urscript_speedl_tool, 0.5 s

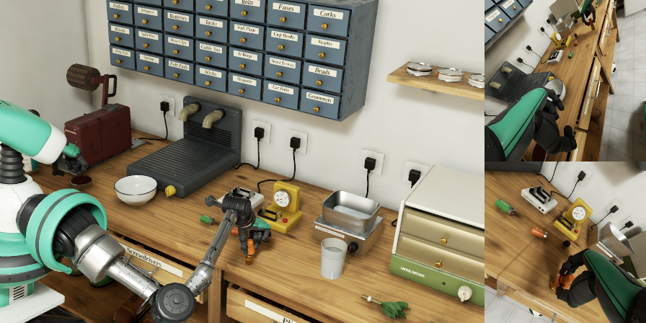R 55 960 1417, 0 100 0, 54 0 84, 24, tips 15 27 124, 24 65 125, 6 66 125, -10 42 58, -21 41 53. L -533 866 1658, 0 100 0, -98 0 -21, 20, tips 17 -22 107, 17 -71 108, 6 -43 74, -10 -40 66, -21 -39 59. Camera 1018, 2 43 90, 100 -3 0

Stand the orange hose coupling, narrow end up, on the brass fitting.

speedl(in_tool([-0.001, -0.001, 0.011, 0.00, 0.00, 0.00]), a=5) # right
rq_move(232) # right
set_thumb([0.000, 0.000, 0.000]) # right
set_index([0.000, 0.000, 0.000]) # right
set_middle([0.002, 0.001, 0.001]) # right
set_ring([0.000, 0.002, -0.002]) # right
set_little([-0.001, 0.000, -0.002]) # right
speedl(in_tool([0.000, 0.000, 0.000, 0.00, 0.00, 0.00]), a=5) # left
rq_move(204) # left
set_thumb([0.000, 0.000, 0.000]) # left
set_index([0.000, 0.000, 0.000]) # left
set_middle([0.000, 0.000, 0.000]) # left
set_ring([0.000, 0.000, 0.000]) # left
set_little([0.000, 0.000, 0.000]) # left
